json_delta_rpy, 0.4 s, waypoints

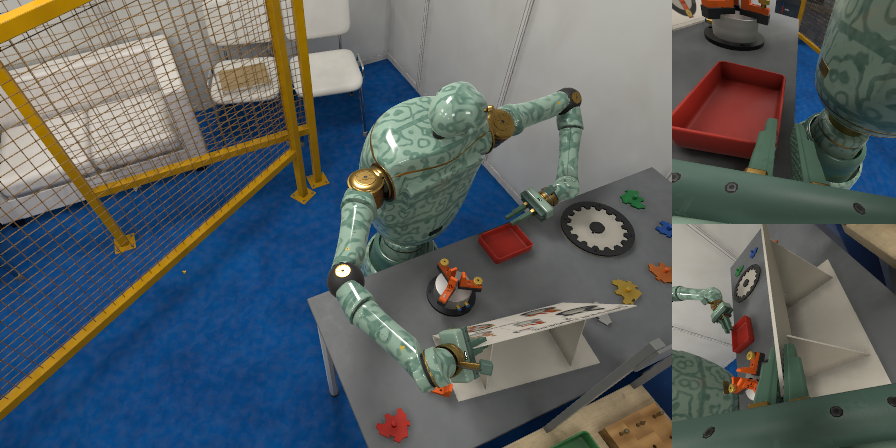R 593 -248 1089, -5 85 -52, 83 -25 -50, 3. L 272 227 895, -13 -92 -37, -99 14 0, 16. Base. Camera 806 -713 2093, -55 28 -79, 51 86 -5

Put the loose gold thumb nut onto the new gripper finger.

{"right": {"position": {"x": -0.2, "y": 0.1, "z": 0.3}, "rotation": {"roll": 0.3, "pitch": 0.2, "yaw": -0.1}, "grip": 0.00}, "left": {"position": {"x": -2.2, "y": -19.2, "z": -1.4}, "rotation": {"roll": 0.0, "pitch": 0.0, "yaw": 0.5}}, "base": {"forward": 0.1, "left": 0.1, "turn_left": 0.0}}
